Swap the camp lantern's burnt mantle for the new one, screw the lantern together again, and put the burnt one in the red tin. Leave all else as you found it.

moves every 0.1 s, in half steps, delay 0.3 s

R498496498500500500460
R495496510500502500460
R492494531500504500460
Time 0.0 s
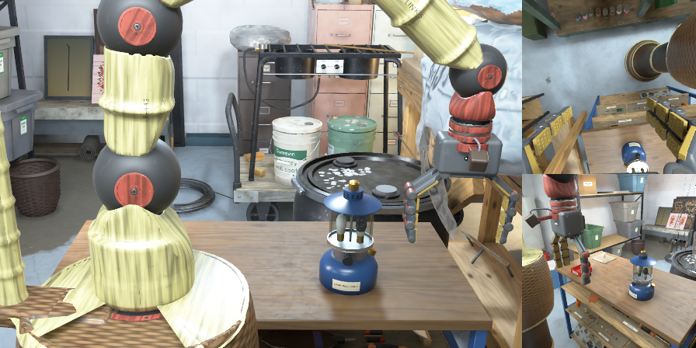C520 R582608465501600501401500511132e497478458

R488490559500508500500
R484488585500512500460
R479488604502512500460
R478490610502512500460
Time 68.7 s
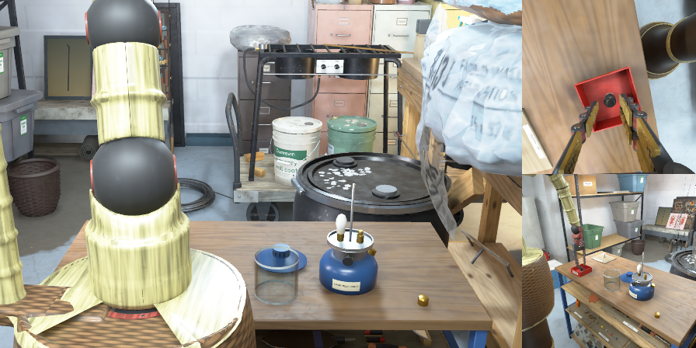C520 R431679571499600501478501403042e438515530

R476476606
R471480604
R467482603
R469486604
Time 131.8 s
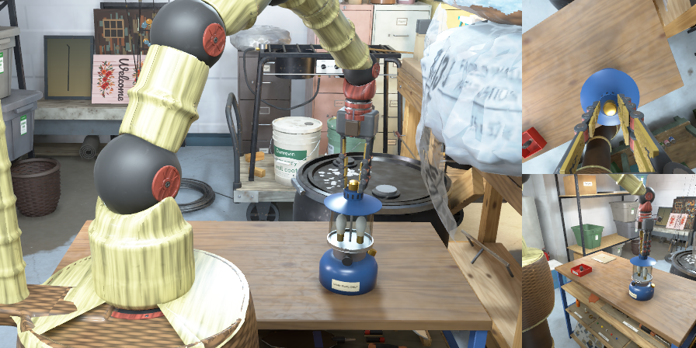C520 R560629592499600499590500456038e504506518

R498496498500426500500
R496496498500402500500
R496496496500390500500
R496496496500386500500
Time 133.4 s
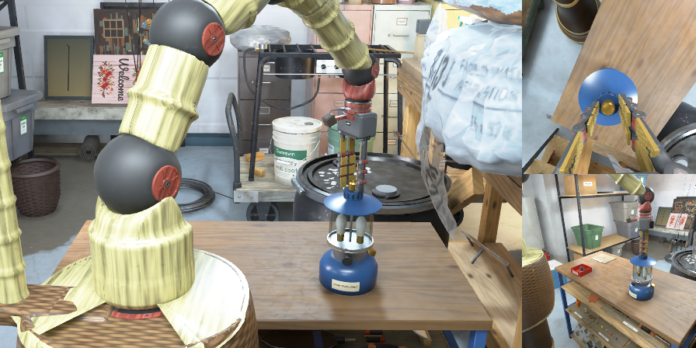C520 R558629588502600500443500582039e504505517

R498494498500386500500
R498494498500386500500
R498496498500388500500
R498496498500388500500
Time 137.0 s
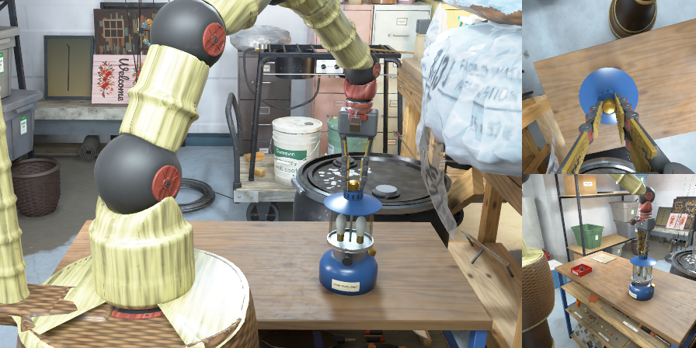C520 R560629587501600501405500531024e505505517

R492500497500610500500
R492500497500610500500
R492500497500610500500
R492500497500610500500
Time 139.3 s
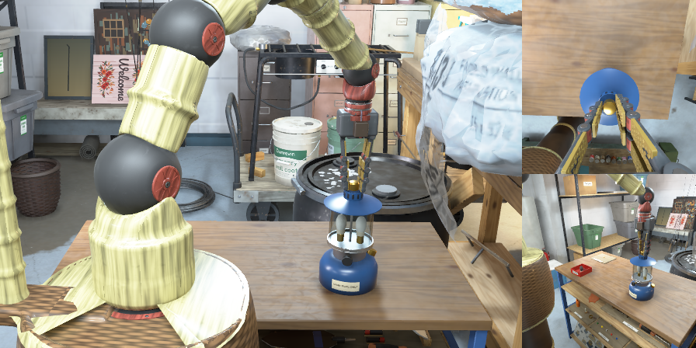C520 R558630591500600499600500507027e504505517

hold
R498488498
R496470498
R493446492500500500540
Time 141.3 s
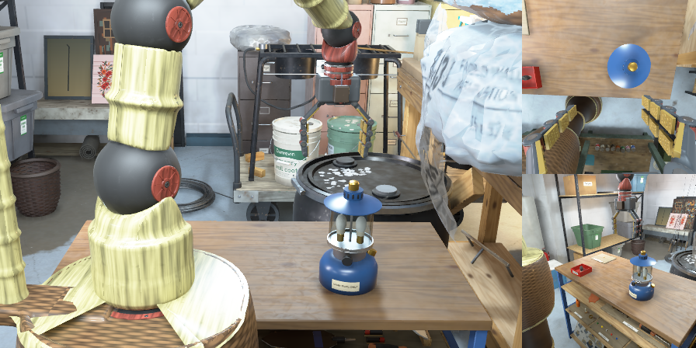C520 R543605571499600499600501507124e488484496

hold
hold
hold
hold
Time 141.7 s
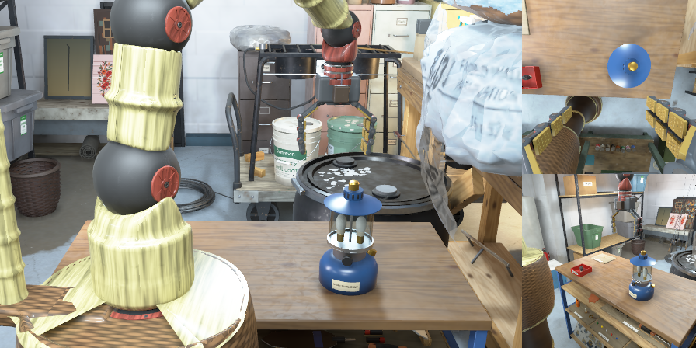C520 R543605571499600499600501507132e488484496

hold
hold
hold
hold
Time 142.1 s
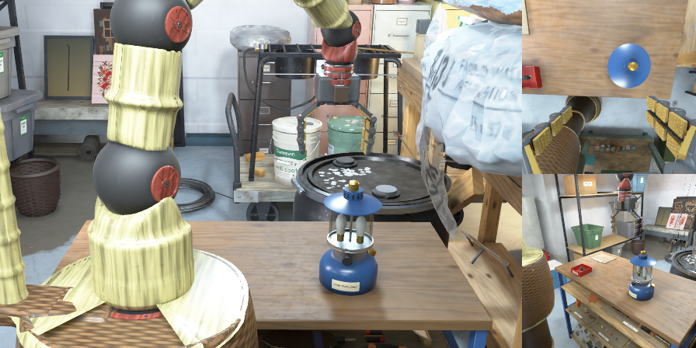C520 R543604571499600499600501507132e488484496

hold
hold
hold
hold
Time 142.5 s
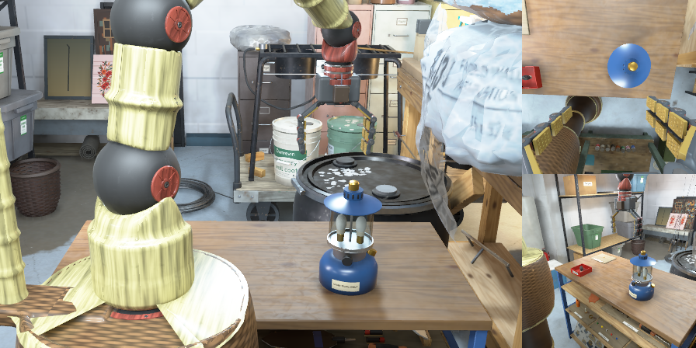C520 R543605571499600499600501507132e488484496

done
